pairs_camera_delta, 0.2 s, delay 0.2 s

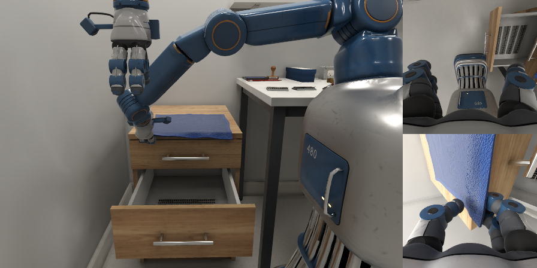R -186 -13 922, 1 31 95, 0 95 -31, 20, tips 0 -21 116, 15 24 118, -15 19 118. L -120 -102 478, 0 96 29, -2 -29 96, 115, tips 0 72 116, 15 -71 117, -15 -71 117. Camera 563, 0 -96 -29

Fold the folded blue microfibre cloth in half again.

R: position x=-1 y=-1 z=-1 grip=-18 thumb thumb_x=+0 thumb_y=+9 thumb_z=+0 index index_x=+0 index_y=-9 index_z=+0 middle middle_x=+0 middle_y=-11 middle_z=+2
